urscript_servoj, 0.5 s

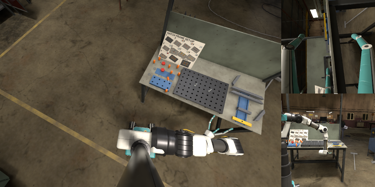R joints 8 72 -106 74 -34 -95 40, 222 -768 832, 63 -78 -2, 43 37 -82, 175, tips 0 -96 200, 84 48 199, -84 48 200. Torso joints 462. Base. Camera 30 -7 1961, 36 4 -93, 11 -99 -1
servoj([0.1392, 1.2521, -1.8523, 1.2913, -0.5939, -1.6602, 0.6906])
rq_move(0)
set_thumb([0.000, -0.096, 0.200])
set_index([0.084, 0.048, 0.199])
set_middle([-0.084, 0.048, 0.200])
set_torso([0.462])
set_base([0.000, 0.000, 0.0000])

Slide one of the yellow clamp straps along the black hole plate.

servoj([0.1720, 1.2438, -1.8237, 1.2667, -0.5924, -1.5852, 0.7122])
set_index([0.083, 0.048, 0.199])
set_base([0.000, 0.000, -0.0002])
